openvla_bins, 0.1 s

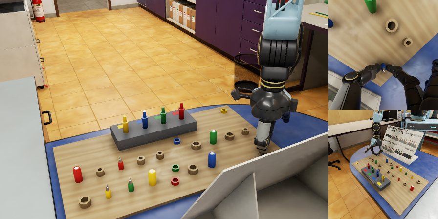R 280 93 901, 6 85 53, 48 -49 73, 11, tips 0 -18 176, 30 125 157, 0 17 179, -30 125 157. Camera 566, -3 -87 -49

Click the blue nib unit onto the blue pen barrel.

128 128 128 128 128 128 0 128 132 126 128 125 130 128 121 125 128 125 130
